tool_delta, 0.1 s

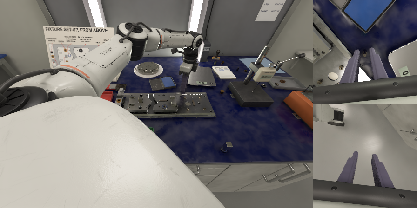R 365 305 -93, 0 100 0, 77 0 64, 35. L 156 462 577, 0 100 0, 45 0 89, 24. Base. Head 52 46. Camera 485, 0 72 70, 100 0 0

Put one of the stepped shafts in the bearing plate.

L500500500500500500495 B500500500 E499500
